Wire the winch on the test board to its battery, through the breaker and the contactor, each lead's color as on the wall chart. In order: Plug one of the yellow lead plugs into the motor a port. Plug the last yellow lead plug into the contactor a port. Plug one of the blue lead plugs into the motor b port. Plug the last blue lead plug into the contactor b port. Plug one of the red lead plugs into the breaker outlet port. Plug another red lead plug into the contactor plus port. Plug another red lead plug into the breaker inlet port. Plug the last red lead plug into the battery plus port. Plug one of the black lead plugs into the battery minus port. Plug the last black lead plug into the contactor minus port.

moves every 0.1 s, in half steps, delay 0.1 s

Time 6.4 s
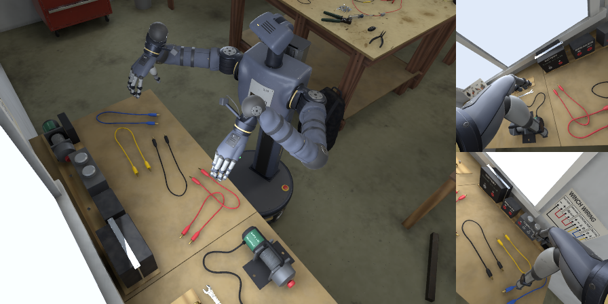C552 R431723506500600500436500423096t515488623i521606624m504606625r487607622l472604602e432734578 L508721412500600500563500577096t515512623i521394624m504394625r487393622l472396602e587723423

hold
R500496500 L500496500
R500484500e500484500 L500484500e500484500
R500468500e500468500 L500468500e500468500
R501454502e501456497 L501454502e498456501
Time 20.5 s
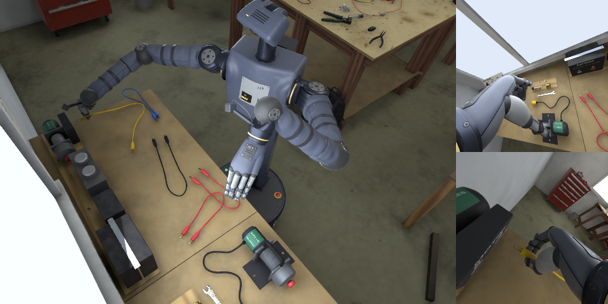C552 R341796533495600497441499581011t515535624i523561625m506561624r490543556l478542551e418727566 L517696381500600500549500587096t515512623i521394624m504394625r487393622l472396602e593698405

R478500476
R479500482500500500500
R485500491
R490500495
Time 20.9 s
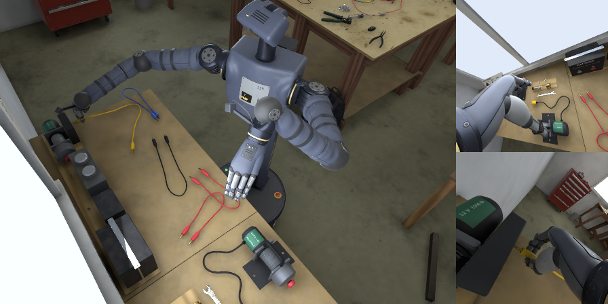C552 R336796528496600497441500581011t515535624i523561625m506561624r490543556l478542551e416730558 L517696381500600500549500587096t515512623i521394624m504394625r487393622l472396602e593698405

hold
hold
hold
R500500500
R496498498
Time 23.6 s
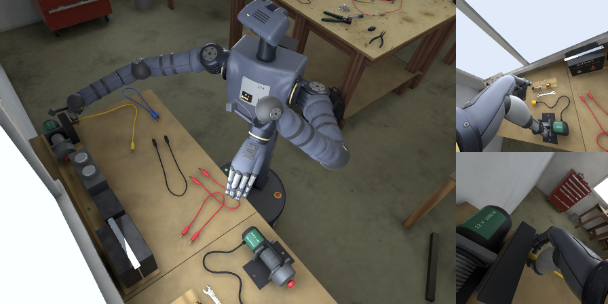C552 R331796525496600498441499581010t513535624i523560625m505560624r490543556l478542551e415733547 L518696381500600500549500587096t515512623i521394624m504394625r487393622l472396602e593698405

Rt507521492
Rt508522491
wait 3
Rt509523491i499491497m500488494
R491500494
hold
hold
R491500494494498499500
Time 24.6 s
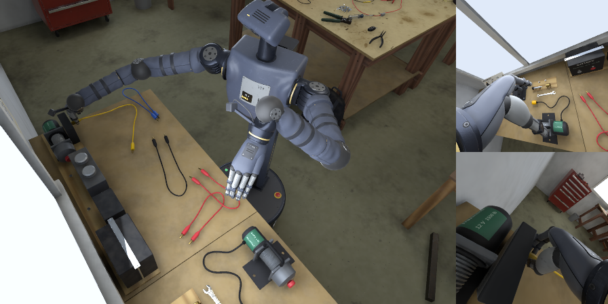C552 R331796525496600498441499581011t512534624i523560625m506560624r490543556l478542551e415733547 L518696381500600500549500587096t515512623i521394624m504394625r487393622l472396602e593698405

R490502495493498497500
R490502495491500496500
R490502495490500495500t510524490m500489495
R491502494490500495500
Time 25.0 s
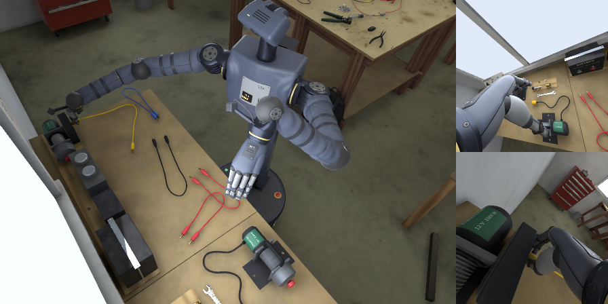C552 R330796525499600494441504581010t512534624i523559625m506560624r490543556l478542551e415733547 L518696381500600500549500587096t515512623i521394624m504394625r487393622l472396602e593698405

R491502494491500496500
R491502494497498499500
R492502491505498504500
R494502490508500509500
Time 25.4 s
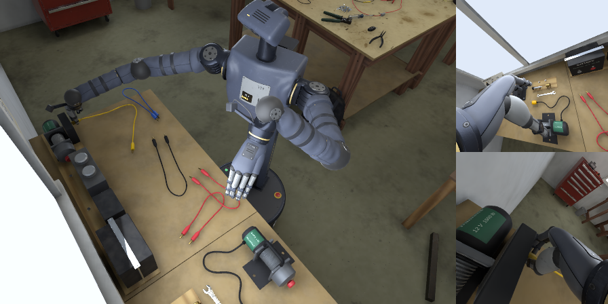C552 R330796525502599490441509580011t513534624i523559625m506560624r490543556l478542551e415732547 L518696381500600500549500587096t515512623i521394624m504394625r487393622l472396602e593698405

R494502490508500509500
R494502490506500506500
R495502492505500504500
hold
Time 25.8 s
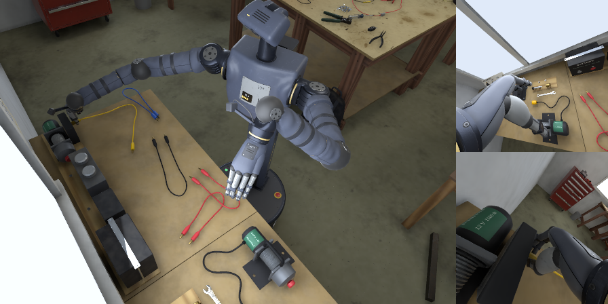C552 R330796525497600496441501581010t513534624i523559625m506560624r490543556l478542551e415733547 L518696381500600500549500587096t515512623i521394624m504394625r487393622l472396602e593698405

hold
hold
R493502493502498503500
R492502491506498506500t510524490
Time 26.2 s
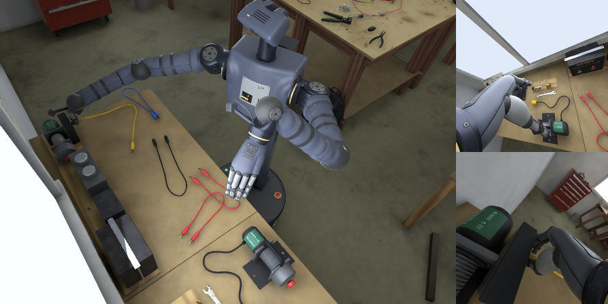C552 R330796524496600497441500581010t514534624i523560625m506560624r490543556l478542551e415733547 L518696381500600500549500587096t515512623i521394624m504394625r487393622l472396602e593698405

R494502490507500507500
R494502490508500509500
R495502492509500506500
R495502492506500506500
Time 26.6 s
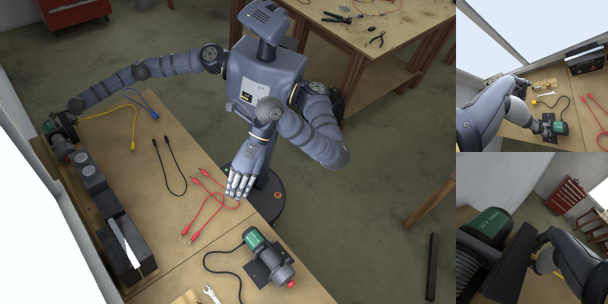C552 R330796524491600503441492580011t514534624i523560625m506560624r490543556l478542551e416734546 L518696381500600500549500587096t515512623i521394624m504394625r487393622l472396602e593698405

R494502494500500500500
R492502495493500497500
R491502496490500495500
R491502496489498493500
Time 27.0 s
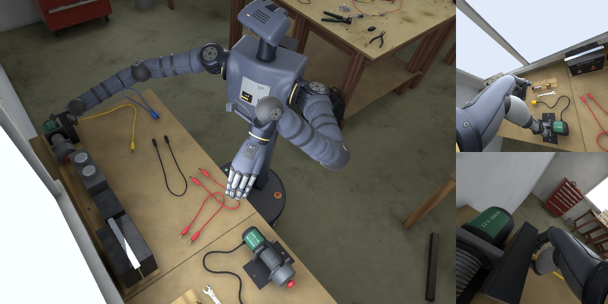C552 R330796524491600504441491581011t514534624i523560625m506560624r490543556l478542551e416734545 L518696381500600500549500587096t515512623i521394624m504394625r487393622l472396602e593698405

R491502496491498494500
R492502495493500497500
hold
R492502495497500499500
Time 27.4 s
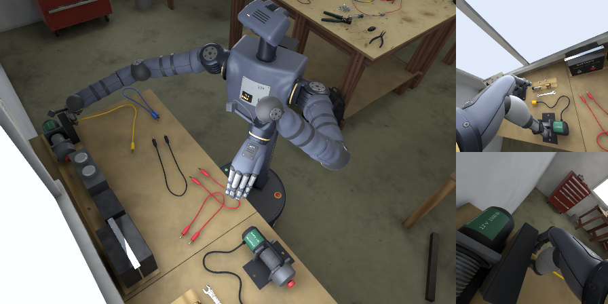C552 R330796524496600498441499581011t514534624i523560625m506560624r490543556l478542551e415733545 L518696381500600500549500587096t515512623i521394624m504394625r487393622l472396602e593698405

hold
hold
hold
R493502497
R496502498
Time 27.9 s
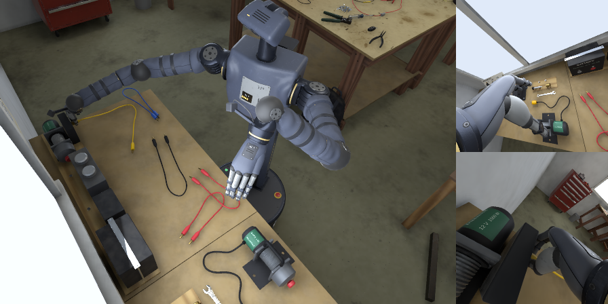C552 R330796524496600498441499581011t514534624i523560625m506560624r490543556l478542551e415733545 L518696381500600500549500587096t515512623i521394624m504394625r487393622l472396602e593698405

R500502500
R500502500
R501500502
R503500501
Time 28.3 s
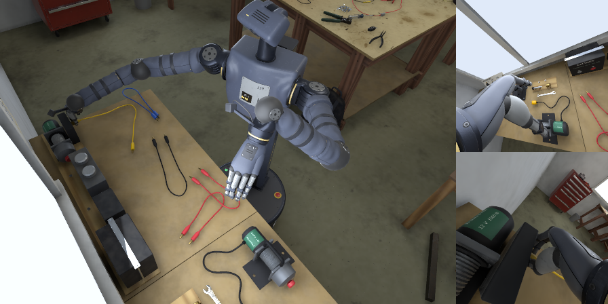C552 R330796524496600497440500580011t515534624i523560625m506560624r490543556l478542551e415733547 L517696381500600500549500587096t515512623i521394624m504394625r487393622l472396602e593698405

hold
R501500502
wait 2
R501500502
hold
R504500502
hold
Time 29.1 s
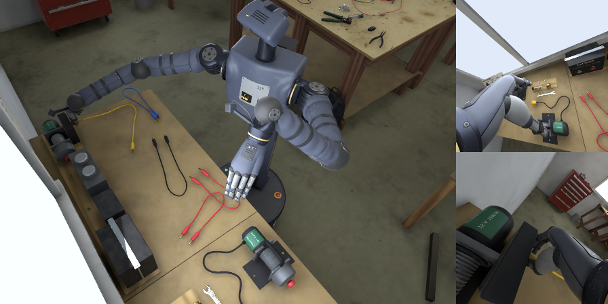C552 R330796524496600497440500580011t516534624i523560625m506560624r490543556l478542551e415733548 L517696381500600500549500587096t515512623i521394624m504394625r487393622l472396602e593698405

hold
R502500503
Rt505524491
R502500503
hold
Rt503523491
Rt502517493i499493497m499492496
Rt501506498i500498499m500497499
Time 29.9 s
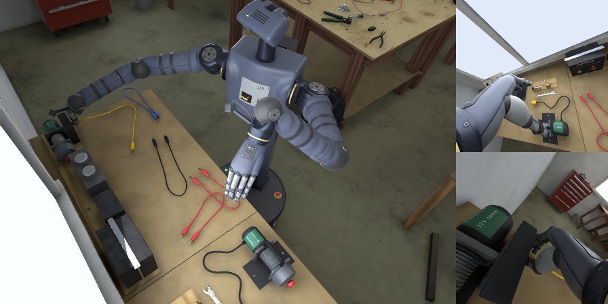C552 R331796524496600497440500580010t518535624i524561625m506560624r490543556l478542551e415733549 L517696381500600500549500587096t515512623i521394624m504394625r487393622l472396602e593698405

Rt500499500i500501500m500501500
Rt500498500i500502500m500502500
Rt500497500i500503500m500503500
Rt500497500i500504500m500504500
Rt498490500i500508501m500509501r500499502l500498504
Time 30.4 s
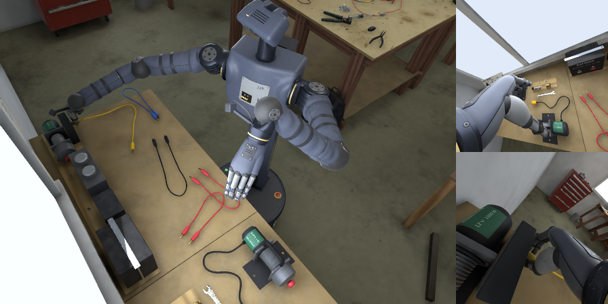C552 R331796525496600497441500581016t518531624i524563625m506562624r490543556l478542551e415733549 L517696381500600500549500587096t515512623i521394624m504394625r487393622l472396602e592698405

Rr500498506l500499503
Rt498494500r500499504l501498506
Ri500502500l501499504
Rt499500500r500500502l500500503
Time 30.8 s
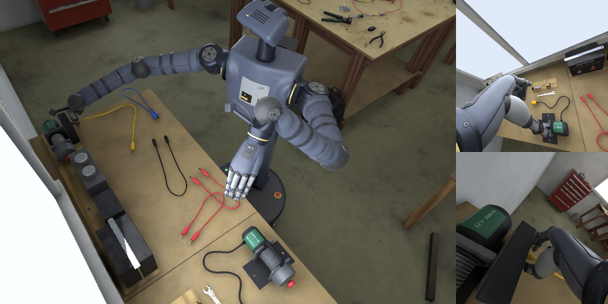C552 R331796525496600497441500581033t516522624i524570626m506570625r490541561l478540555e416733549 L517696381500600500549500587096t515512623i521394624m504394625r487393622l472396602e592698405

Rl500500502
R500498500r500500502
R500492500r500500502
R501482502m500501500r500500502l501500501
R502472503r500500502
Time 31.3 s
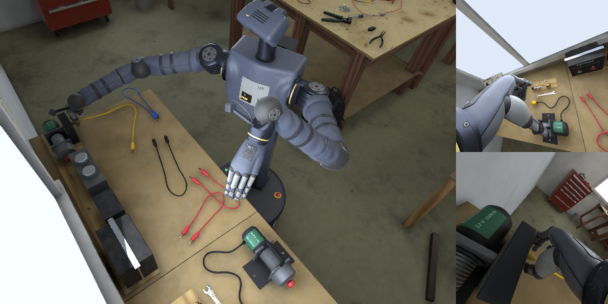C552 R331796525496600497441500581034t515522624i524571626m506571625r490541563l478539559e415732549 L517696381500600500549500587096t515512623i521394624m504394625r487393622l472396602e593698405

R501466506
R504466507r500499501
R507468503
R507474503
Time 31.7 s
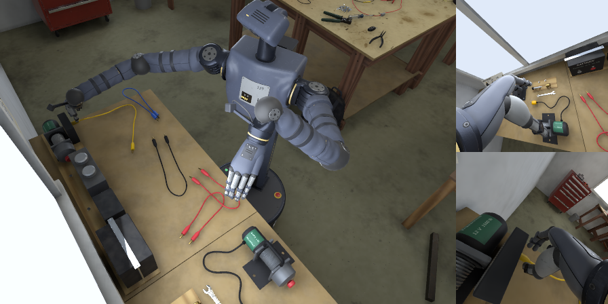C552 R331789526496600497441500580034t515522624i524571626m506572625r490541565l479539559e415729553 L517696381500600500549500587096t515512623i521394624m504394625r487393622l472396602e593698405

R506484501
hold
R500498500
hold
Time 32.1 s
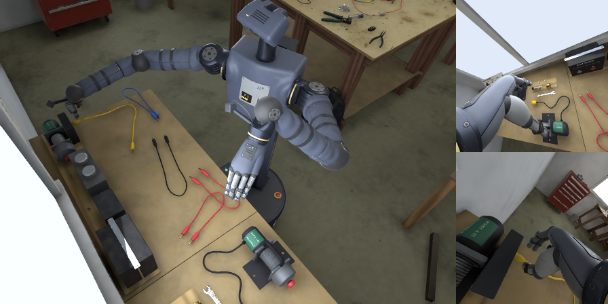C552 R332785526496600497441500581034t515522624i524571626m506572625r490540566l479539559e415728555 L517696381500600500549500587096t515512623i521394624m504394625r487393622l472396602e593698405

hold
R506500499500496500500
R517498497500494500500
R527500495500488500500
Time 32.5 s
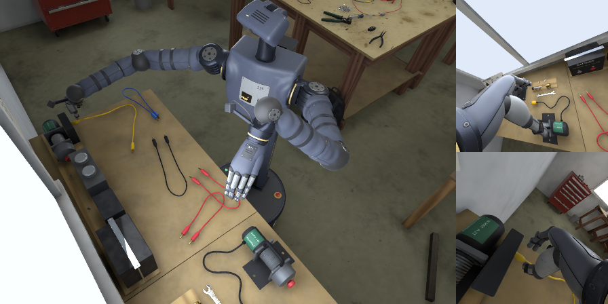C552 R333785526496600497439500579034t515522624i524571626m506572625r490540566l479539559e415728556 L517696381500600500549500587096t515512623i521394624m504394625r487393622l472396602e593698405

R535502492500482500500
R545502486498478501500
R557500481498474501500
R564498479499470498500
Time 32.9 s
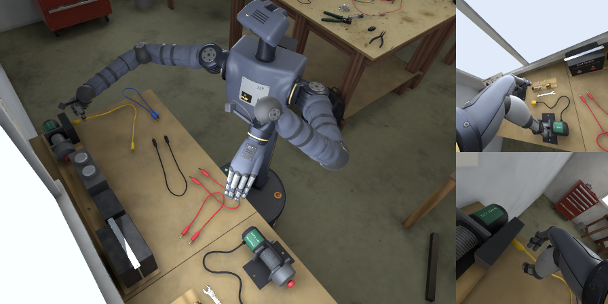C552 R342785523495600496428499570034t515522624i524571626m506572625r490540566l479539559e417724565 L517696381500600500549500587096t515512623i521394624m504394625r487393622l472396602e593698405

R566498478499470498500
R566500478499470498500
R563502477500468500500
R561504476500468500500
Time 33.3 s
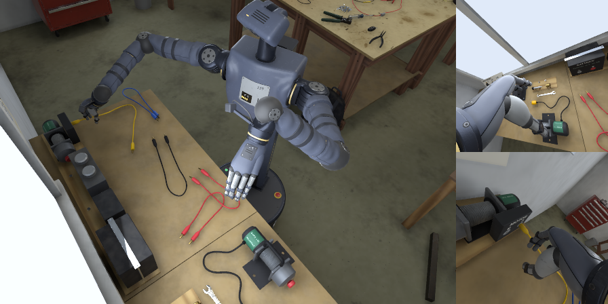C552 R357785518496600495414499551034t515522624i524571626m506572625r490540566l479539559e420718575 L517696381500600500549500587096t515512623i521394624m504394625r487393622l472396602e593698405

R563504477497468499500
R567508475497468499500
R567512472499468498500
R570518468501468497500
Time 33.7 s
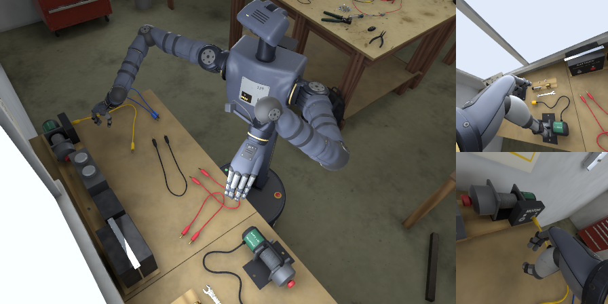C552 R371787512497600494404499529034t515522624i524571626m506572625r490540566l479539559e422712581 L517696381500600500549500587096t515512623i521394624m504394625r487393622l472396602e593698405

R572524464500470500500
R573530466500472500500
R573532469500472500500
R567534475499474498500
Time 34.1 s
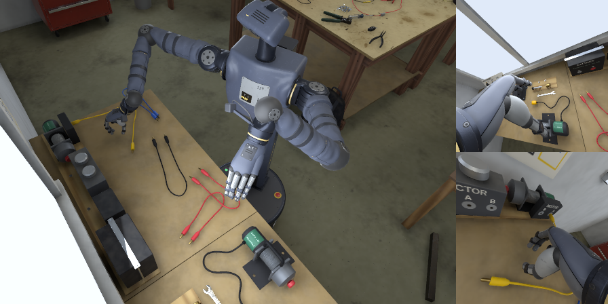C552 R387792505499600494400499506034t515522624i524571626m506572625r490540566l479539559e422712581 L517696381500600500549500587096t515512623i521394624m504394625r487393622l472396602e593698405

R559534477499476498500
R548530482500480500500
R535524488500486500500
R522518491500490500500
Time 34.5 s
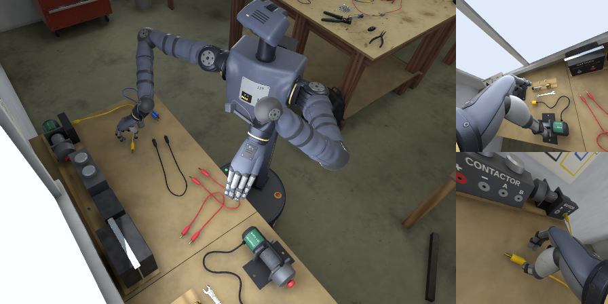C552 R399799500500600493401499489034t515522624i524571626m506572625r490540566l479539559e422715579 L517696381500600500549500587096t515512623i521394624m504394625r487393622l472396602e593698405

R513510494
R506504499500498500500
hold
hold
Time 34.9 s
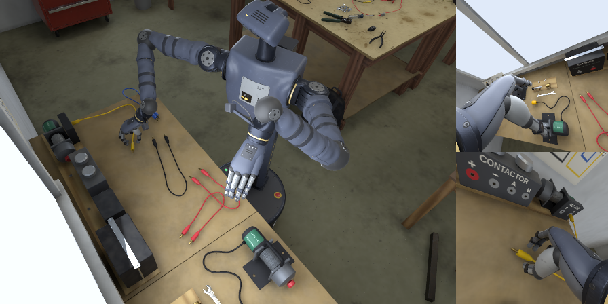C552 R402802499500600493401499485034t515522624i524571626m506572625r490540566l479539559e421717578 L517696381500600500549500587096t515512623i521394624m504394625r487393622l472396602e593698405

R498506501
R497512499
R497522499
R497528499
R497522499
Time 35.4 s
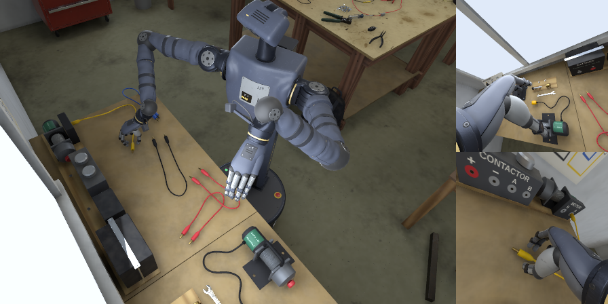C552 R401804499500600493401499485034t515522624i524571626m506572625r490540566l479539559e421718578 L517696381500600500549500587096t515512623i521394624m504394625r487393622l472396602e593698405

R498512501
R501506502
hold
hold
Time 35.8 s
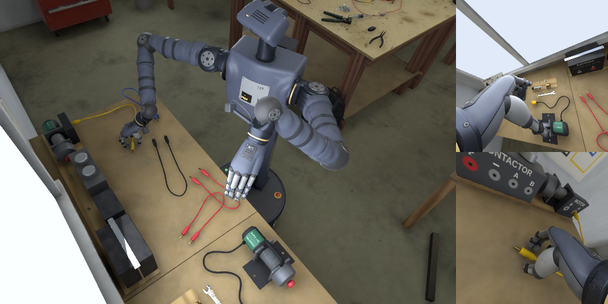C552 R401808499500600493401499485034t515522624i524571626m506572625r490540566l479539559e421720577 L517696381500600500549500587096t515512623i521394624m504394625r487393622l472396602e593698405

hold
Rt500508500i500491500m500492500
Rt500511500i500487500m500489500
Rt500511500m500489500
Rt500504500m500496500
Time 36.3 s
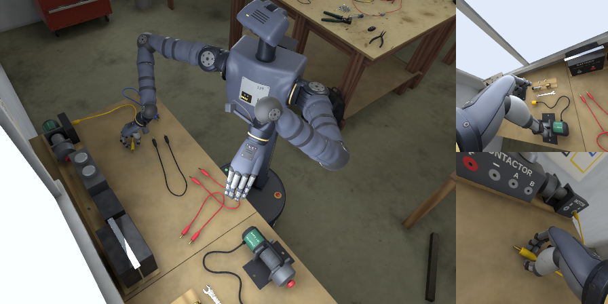C552 R401808499500600493401499485017t516530624i524562626m506564625r490540566l479539559e421720577 L517696381500600500549500587096t515512623i521394624m504394625r487393622l472396602e593698405

Rt500499500
Rt501510496i498493497m500496498r500500499l500500499
Rt502522492i498488496m499491496r500500497l500500497
Rt503527489i497486495m499488495
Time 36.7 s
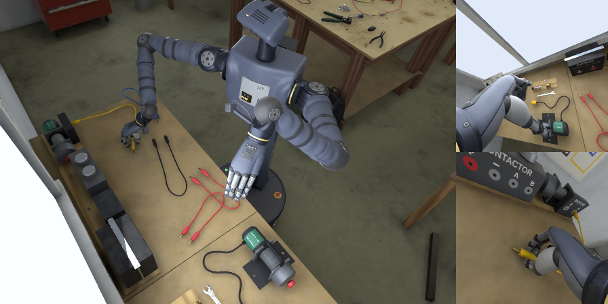C552 R401808499500600493401499485012t515533624i524559625m506560624r490540565l479539559e421720577 L517696381500600500549500587096t515512623i521394624m504394625r487393622l472396602e593698405

Rt503526488i497485494m499488494r500500497l501500497
Rt504527489i497484494m500488495r500500497l501501498
Rt503525490i498485494l501501498
Rt503524491m500489495r500500497l500500498
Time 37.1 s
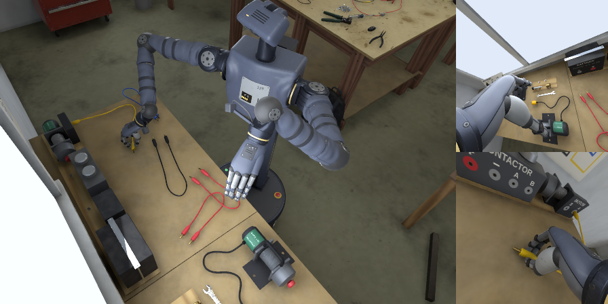C552 R401808499500600493401499485010t515534623i523558626m506560624r490540561l479540555e421720577 L517696381500600500549500587096t515512623i521394624m504394625r487393622l472396602e593698405

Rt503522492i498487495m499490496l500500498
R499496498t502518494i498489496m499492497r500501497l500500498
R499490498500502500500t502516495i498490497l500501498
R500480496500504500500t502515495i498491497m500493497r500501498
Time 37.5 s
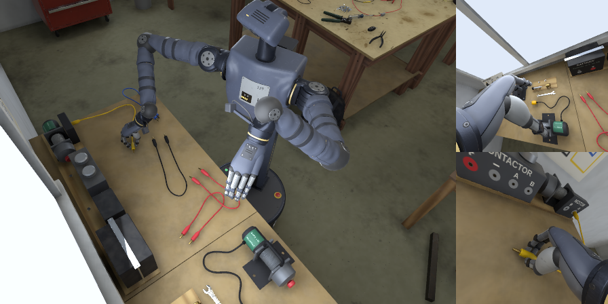C552 R401807499500600493401499486011t515533624i524558625m506560625r490541558l479540553e421720577 L517696381500600500549500587096t515512623i521394624m504394625r487393622l472396602e593698405

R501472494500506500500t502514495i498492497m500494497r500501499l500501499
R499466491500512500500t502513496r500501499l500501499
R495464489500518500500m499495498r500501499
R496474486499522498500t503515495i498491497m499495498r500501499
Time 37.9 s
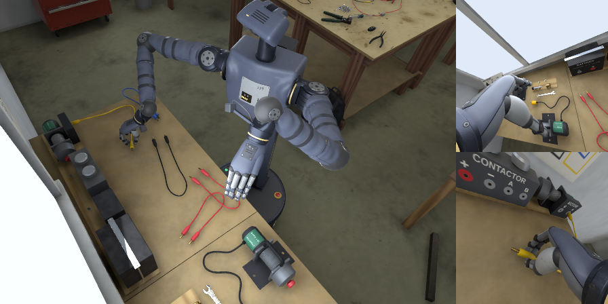C552 R401801498500600493400499493010t515533624i524558626m506559624r490542557l478541551e421719577 L517696381500600500549500587096t515512623i521394624m504394625r487393622l472396602e593698405

R492486484500528500500t503516495m500494498r500501499
R490492485500532500500t503517494i498490496
R491492482500532500500i498489496
R494494483500530500500t503516495
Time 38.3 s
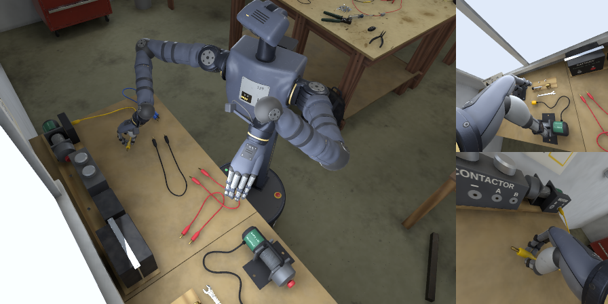C552 R399797494499600493401500515010t515534624i524558626m507558624r490543556l478542551e419724572 L517696381500600500549500587096t515512623i521394624m504394625r487393622l472396602e593698405

R493494481500530500500
R492496479502532499500
R492496476501532502500t503514496i497490497
R492496476501532502500t503513496m499495498
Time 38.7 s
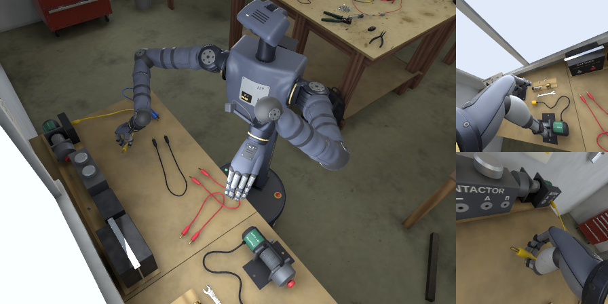C552 R397796490498600494408500538010t515534624i525558626m507559624r490543556l478542551e418731564 L517696381500600500549500587096t515512623i521394624m504394625r487393622l472396602e593698405

R492496476500530500500i498491497e496522453
R493498474500530500500t503512497m499496499
R493498474500532500500t503511497i498492497m500497499
R491498475500532500500t503510497e499510449
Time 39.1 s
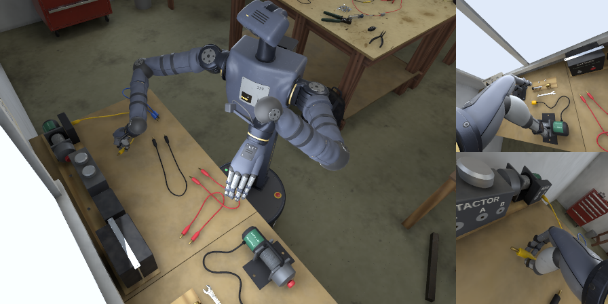C552 R395796484496600495419500559010t515533624i524558626m506558625r490543556l478542551e417737553 L517696381500600500549500587096t515512623i521394624m504394625r487393622l472396602e592698405

R491498475500530500500t503509498i498493498m500498499e497498450
R493498474500530500500e499496449
R493500474500528500500t502508498i499493498m500499499e500496451
R492500476501524502500
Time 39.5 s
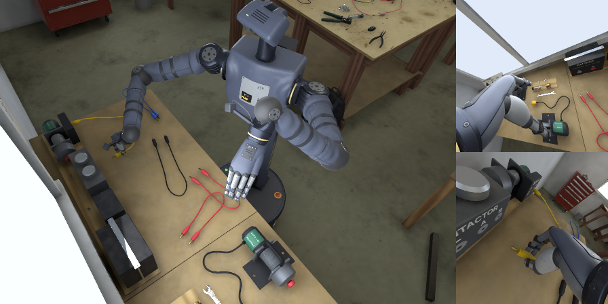C552 R393796479495600496436500577011t515533625i524558626m506558625r490543556l478542551e417738542 L517696381500600500549500587096t515512623i521394624m504394625r487393622l472396602e593698405

R493500481501520502500t502506498i499494498r499500500e499496465
R496500486498514501500m500499500r499500501l500500501
R497498492500508500500e499492487
R498500497500504500500t503508498r500500501
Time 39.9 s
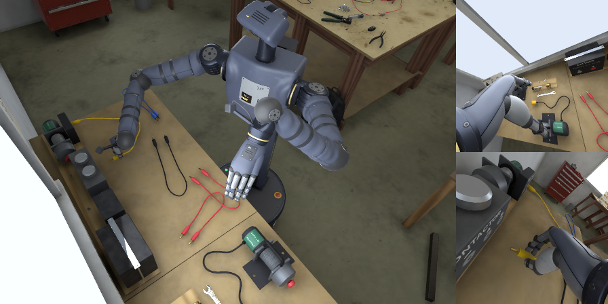C552 R392796475494600497447499585011t515532624i524558626m506559625r490542556l478542551e417737534 L517696381500600500549500587096t515512623i521394624m504394625r487393622l472396602e592698405

Rt503510497i499493497m500497499
Rr500501499
Rt503511497i498492497l501500499
Rt503512497m500496499
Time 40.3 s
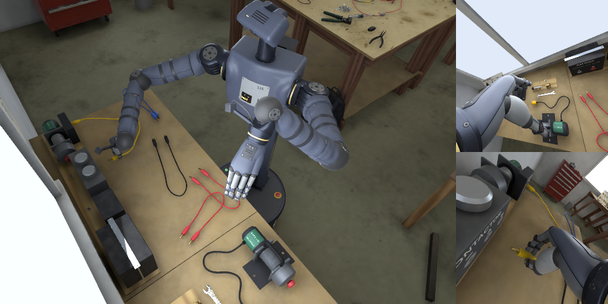C552 R392796475493600497447499585010t515533624i525558626m506559625r490543557l478542552e417737533 L517696381500600500549500587096t515512623i521394624m504394625r487393622l472396602e592698405

R500498500501502497500t503513496i498491497m500495498
R496498498503502493500e500490488
R490498492506504491500t503511497m500496498
R484500489508508490500t503510497e501484464
